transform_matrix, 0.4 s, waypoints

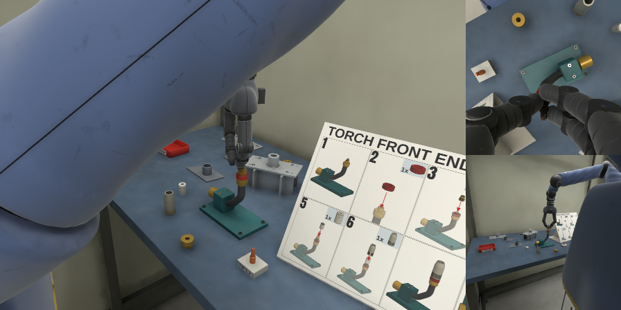R 576 95 178, 0 -1 -100, 32 95 0, 0, tips 0 -12 176, 15 4 176, -15 13 179. Camera 212 -502 495, 46 79 -41, 87 -49 2
matrix: -0.946 0.324 0.002 0.576 0.324 0.946 -0.005 0.095 -0.004 -0.004 -1.000 0.178; gripper: 0.000; thumb: 0.000 -0.012 0.176; index: 0.015 0.004 0.176; middle: -0.015 0.013 0.179

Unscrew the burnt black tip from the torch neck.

matrix: -0.890 -0.456 -0.001 0.577 -0.456 0.890 -0.005 0.089 0.004 -0.004 -1.000 0.177; thumb: 0.000 -0.003 0.173; middle: -0.015 0.003 0.175
